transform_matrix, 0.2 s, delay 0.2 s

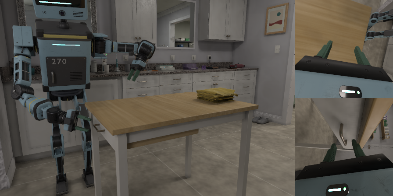R 581 29 687, 64 74 -20, 0 27 96, 49. L 465 338 910, -1 -49 -87, -100 0 1, 70. Base. Camera 1630 -150 1017, -87 45 -18, 46 89 -1
right matrix: -0.769 -0.003 0.639 0.581 0.615 0.265 0.742 0.029 -0.172 0.964 -0.202 0.687; gripper: 0.049
left matrix: 0.008 -1.000 -0.012 0.465 -0.871 -0.001 -0.491 0.338 0.491 0.014 -0.871 0.910; gripper: 0.070
base: 0.000 0.000 0.000

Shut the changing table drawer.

right matrix: -0.767 -0.004 0.642 0.558 0.619 0.260 0.741 -0.006 -0.170 0.965 -0.197 0.700; gripper: 0.057
left matrix: 0.008 -1.000 -0.011 0.465 -0.871 -0.001 -0.491 0.338 0.491 0.014 -0.871 0.910
